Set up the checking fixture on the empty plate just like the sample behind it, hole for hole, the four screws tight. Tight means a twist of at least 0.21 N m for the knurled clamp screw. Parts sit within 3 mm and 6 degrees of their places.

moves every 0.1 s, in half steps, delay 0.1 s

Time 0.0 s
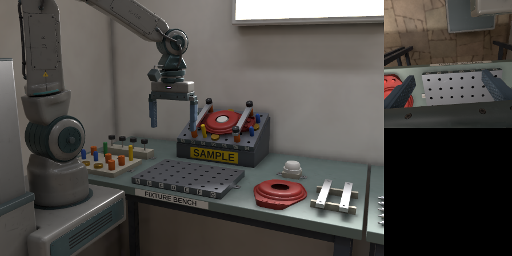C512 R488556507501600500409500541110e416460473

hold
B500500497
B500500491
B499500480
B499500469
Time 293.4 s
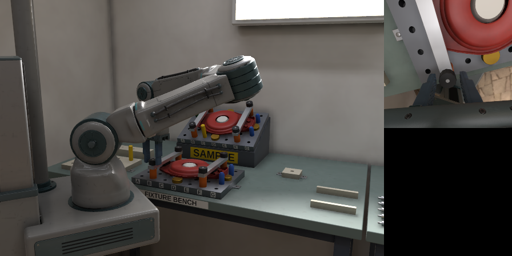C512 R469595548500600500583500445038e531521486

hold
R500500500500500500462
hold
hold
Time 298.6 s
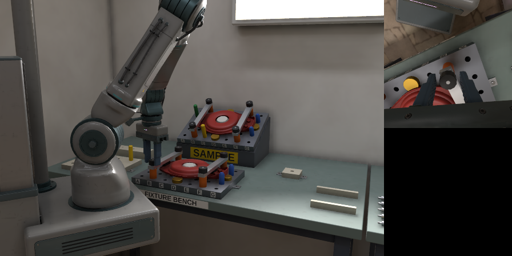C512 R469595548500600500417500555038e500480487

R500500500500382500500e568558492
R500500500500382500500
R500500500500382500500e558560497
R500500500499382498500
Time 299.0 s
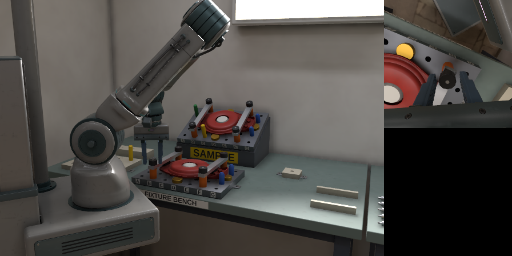C512 R469595547500600501403500475038e513492485

R500500500499382498500e547558500
R500500500500382500500
R500500500498382501500e541560502
R500500500500382500500
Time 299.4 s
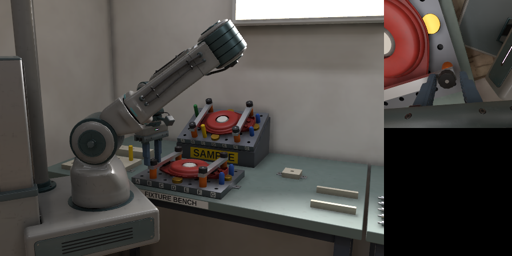C512 R469595548500600501454500411038e522504485

R498500501500382500500e530556508
R500502500499382498500
R500500500499382498500e526554508
R500500500500386500500
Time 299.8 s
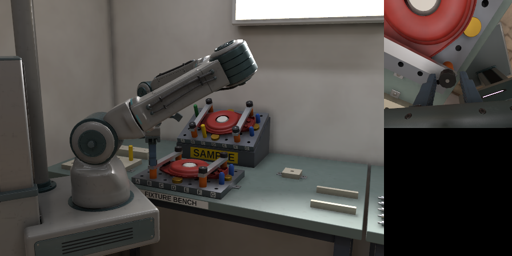C512 R468595548500600500544500410038e528514486

R502500499500404500500
R502500499500430500500
R500500500500462500500e508518501
R500500500500486500500
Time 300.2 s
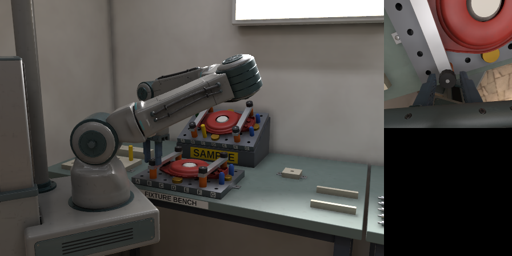C512 R469595547500600500582500443038e531521486

hold
R500500500500500500462
R500500500
hold
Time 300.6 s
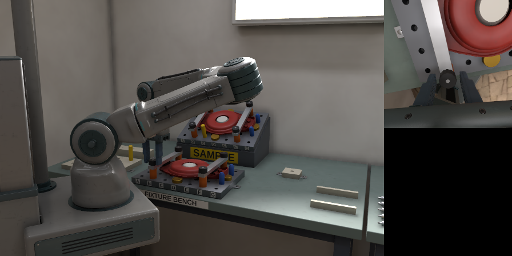C512 R469595548500600500584500445026e531521486

hold
R500500500500508500500
R500500500500546500500
R500500500500590500500e485464496
R500500500500614500500
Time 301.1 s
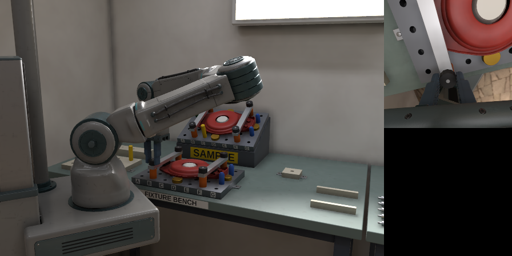C512 R469595548500600500571500429026e530517486

R500500500500618500500e476450495
R500500500500618500500
R500500497500618500500e472448496
R500500497500616500500
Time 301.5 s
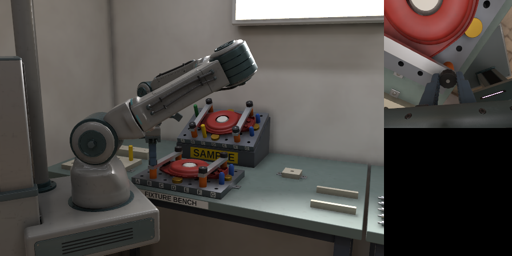C512 R469595548500600500485500401026e524507485

R500500497500616500500e466448498
R500500497500618500500
R500500497500618500500e456444500
R500500497499618498500e452444503
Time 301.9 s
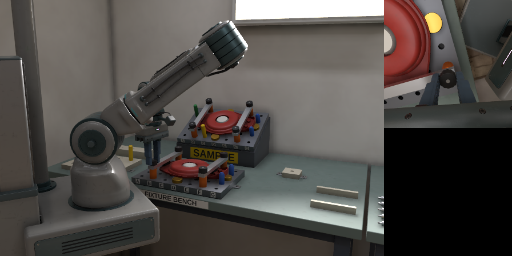C512 R469595548500600500423500436026e516495485

R499500496499618498500
R499500496499618498500e442444505
R499500496499618498500
R499500496500618500500e435446510
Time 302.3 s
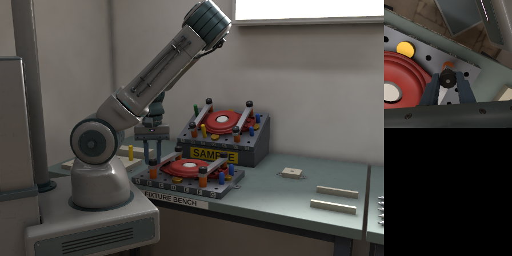C512 R469595548500600500403500524026e505484486

R499500496500618500500
R498500497499618498500e431452514
R498500497499618498500
R498500497500618500500
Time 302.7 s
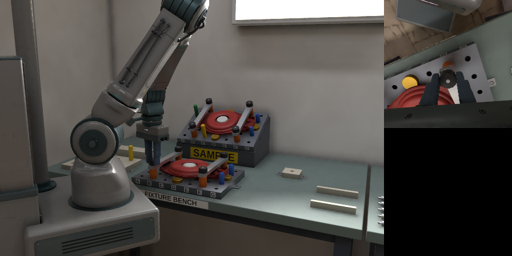C512 R469595548500600501452500588026e491474489

R498500497500618500500e432466515
R498500497500616500500
R498500497500616500500
R498500497499618498500e446480515
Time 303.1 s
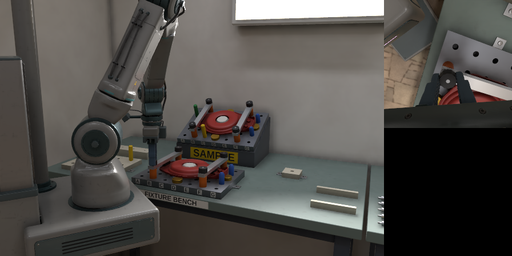C512 R469595548500600501532499595026e478468492

R498500497499620498500
R498500497500620500500
R498500497500612500500e446486515
R498500497500572500500
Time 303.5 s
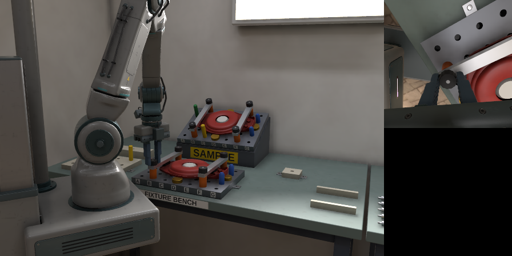C512 R469595548500600500591500541027e468465495

R498500497500530500500
hold
hold
R498500497498500501511
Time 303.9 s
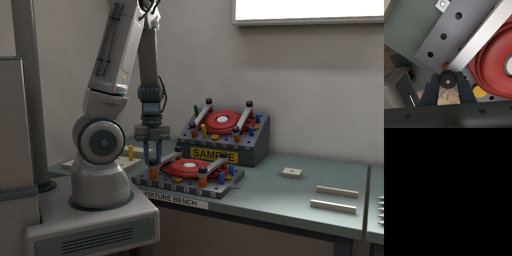C512 R469595548500600501596500529027e466465496

hold
hold
R499500498
R499498498
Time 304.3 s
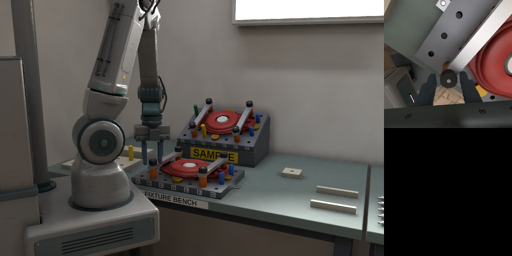C512 R469595548500600500596500529038e466465496

R499492498
R500486500
R500476500
R500470503500496500500
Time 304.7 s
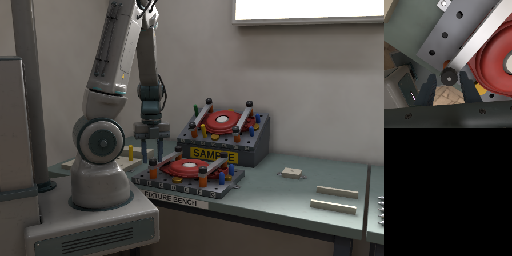C512 R469592548500600500596500529038e464464493

R492468516500476500500
R483470535500452500492
R473478552500430500500
R469486562500416500500
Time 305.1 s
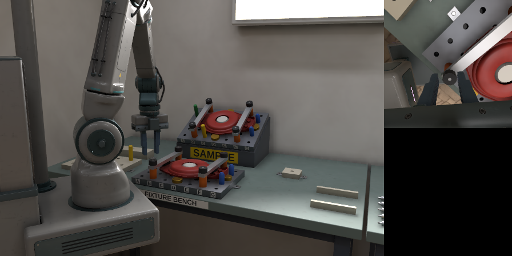C512 R465586554500600500583500556030e462463493

R466492569501410502500
R465496570501410502500e561528547
R464498569501410502500e562534551
R465498568500410500500e559538556
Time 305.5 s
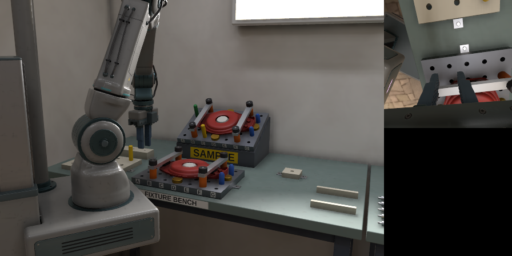C512 R458585568500600500533500594030e474469502

R465500570500410500500e552542561
R465500570500412500500e547546565
R464502569501412502500e543550565
R464504569503410500500e538554566
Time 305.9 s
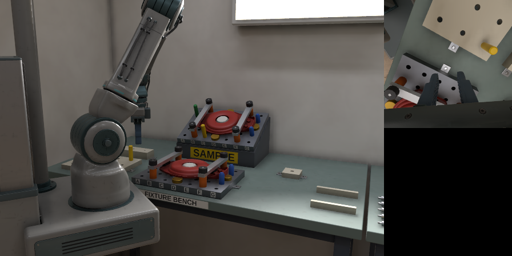C512 R451585582499600500471500596030e484478515

R464508569502410499500e531558569
R465510568500412500500e524560569
R469516560500420500500e517558564
R477522549502432499500e511552556
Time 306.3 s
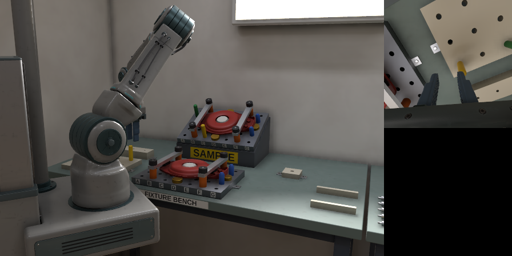C512 R444588597500600500417500556030e489490529

R484524529502456499500
R492522513500478500500
hold
R500504500
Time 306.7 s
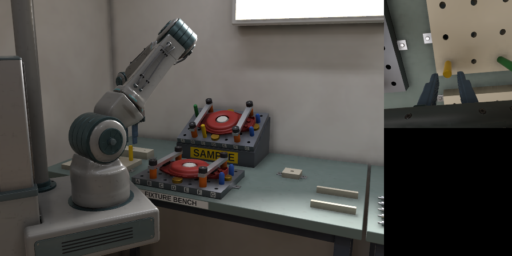C512 R442592599500600500410500543030e490496535

hold
hold
R500512497
R502526496
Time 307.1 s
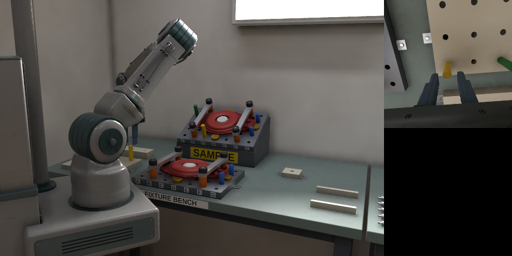C512 R442592599500600500410500543030e490496535

R500530497
R499524498
R499514498
R502506499
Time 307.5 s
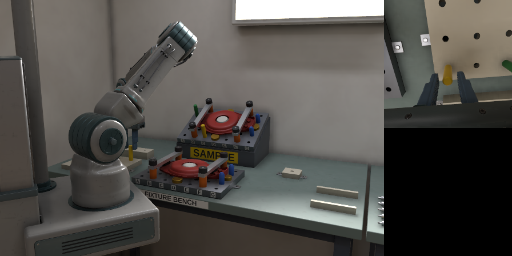C512 R442598599500600500410500543030e490498536

hold
R500500500501500502470
hold
hold
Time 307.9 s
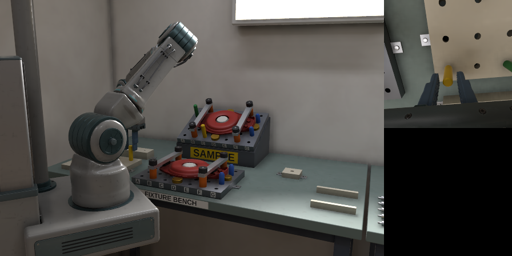C512 R442598599499600501410499543015e491498536

hold
R500498500
R500492500
R500482500
R502470499
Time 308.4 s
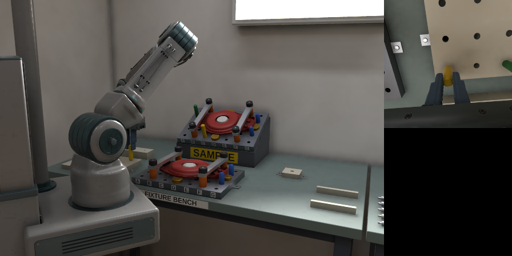C512 R442596599499600500410499543015e490497536

R502458499e500484483
R502446496e499480478
R504436492e500474470
R517426475e505462452
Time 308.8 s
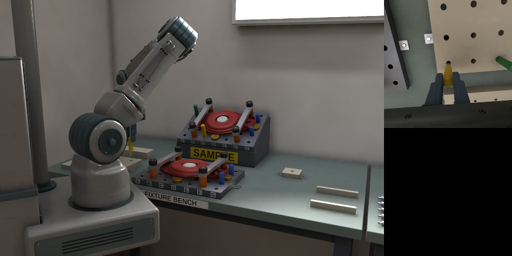C512 R442586598499600501410499543015e490493531

R528424457e509454431
R544438435e515454415
R553460419499500498500e519458404
R561482411e521466400
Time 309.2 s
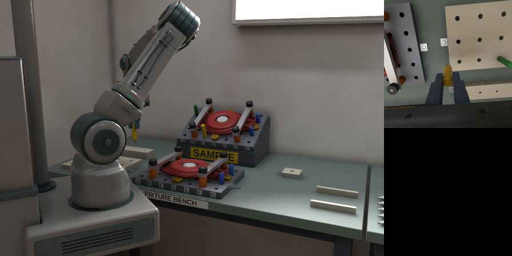C512 R452573584500600501410499543015e493483514

R561494408e521472400
R561500408e520478399
R561500408e519484397
R561500408e518492395
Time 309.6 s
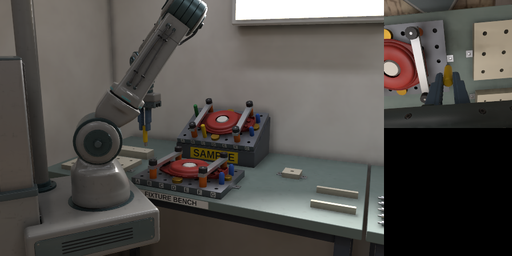C512 R463572568500600501410499543015e497478493

R560502406e518498393
R560508409e518506395
R558520413e517514405
R546546434e517516443
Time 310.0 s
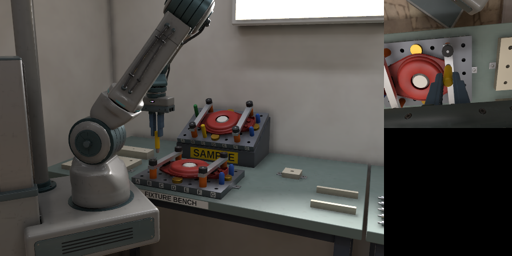C512 R476575547500600501410499543015e500480471

R528570457e517514485
R513574481
R506562491
R502544496
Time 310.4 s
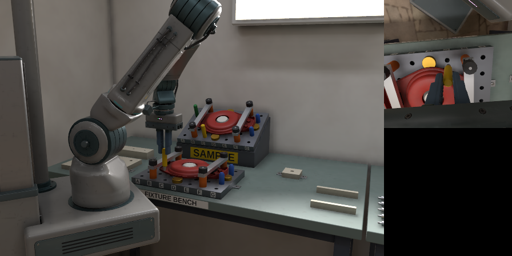C512 R479589543500600501410500543015e503482472

R500528497
R500512500
R500504500
hold
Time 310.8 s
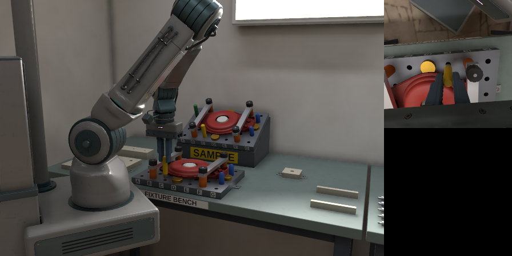C512 R479592543500600501410500543015e503482474

hold
R500502500497500502500
R500506500494500502500
R500508500
R500506500
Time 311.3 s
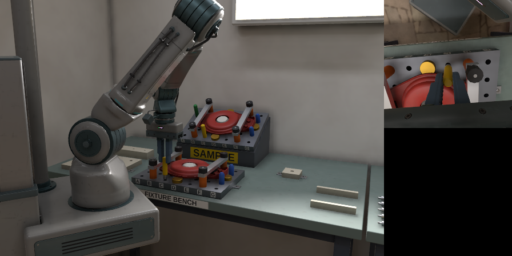C512 R479593543499600498410500543015e505483476

R499506498
R500508500
R500506500
hold
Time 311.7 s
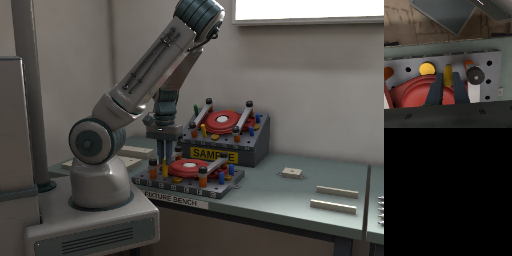C512 R479594543499600498410500544015e505483477

hold
R500504500
R500510500
R500512500
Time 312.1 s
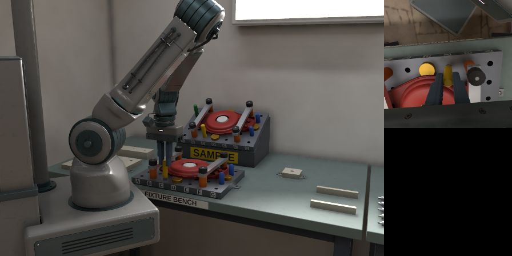C512 R479596543499600498410500543015e505483478

R500510500
R500506500
R500504500500500500512
hold
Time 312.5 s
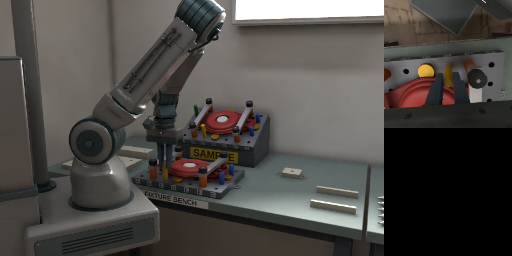C512 R479597543499600498410500543027e506484479

hold
hold
R500498500
R500492500e502502493
R500484500e501500487
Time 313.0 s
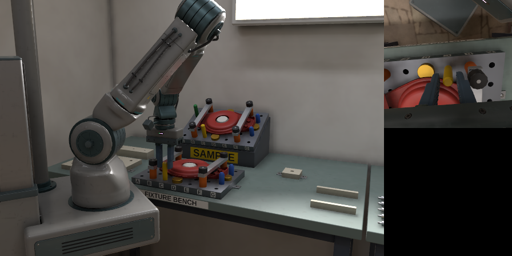C512 R479596543499600498410500543027e506484479

R500472500
R498462501
R485464516
R466472535500500500503
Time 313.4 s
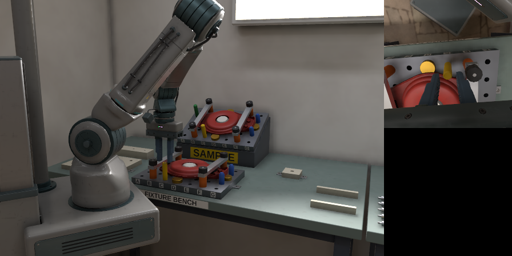C512 R478590544499600498410500544027e504482476

R447480559e488494565
R433486574e488498588
R425492580e483502602
R421494585502500499500e477506604
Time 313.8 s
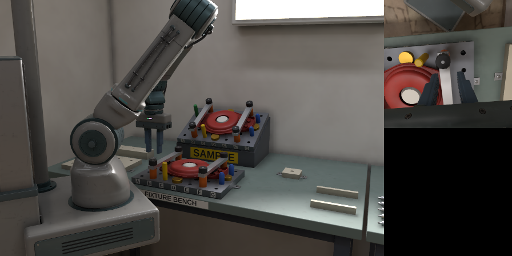C512 R463587560499600498410500543030e501481492

R421496585e474512601
R423496584503500500500e472516597
R421498582e468520595
R421498585e465524595
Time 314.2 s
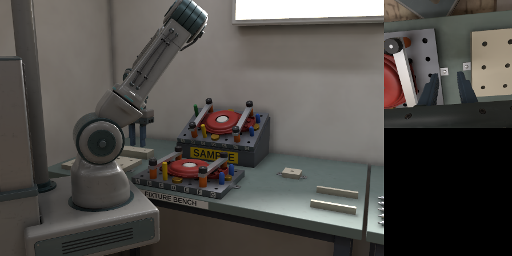C512 R449586575499600499410500544030e495484513

R421500585e461530593
R421502585503500500500e456532589
R421504582e454534586
R421504582e449538582
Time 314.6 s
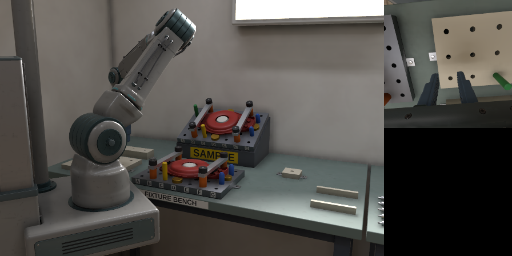C512 R433586592499600499410500543030e487491532

R426506582503500500500e447540576
R430508576e446542569
R440512564e452538560
R452516550e460534547
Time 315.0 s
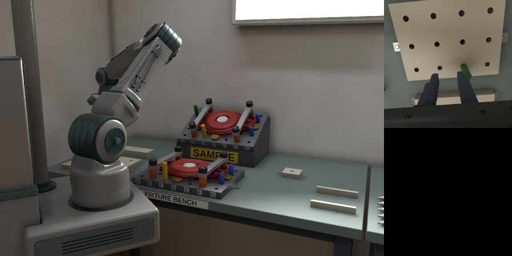C512 R419588608500600500410500543030e476500547

R472518530e476524528
R488518514e489516515
R498512504e499506506
hold
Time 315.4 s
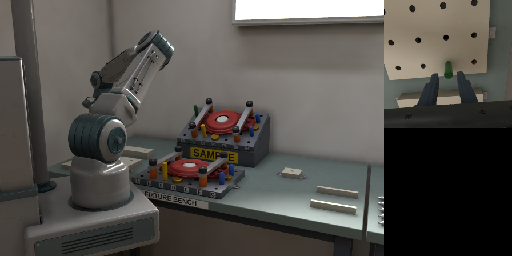C512 R415592612500600500410500544030e473503551

R499500498502500499500
hold
hold
R502512499
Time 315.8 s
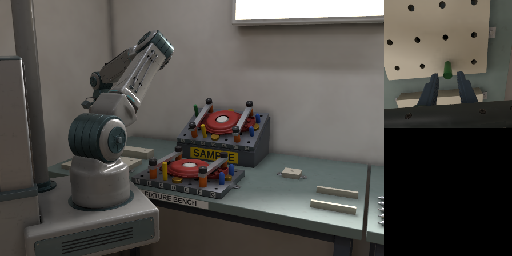C512 R415592612500600501410500544030e472503551

R502524499
R500530500
R500524500
R500514500
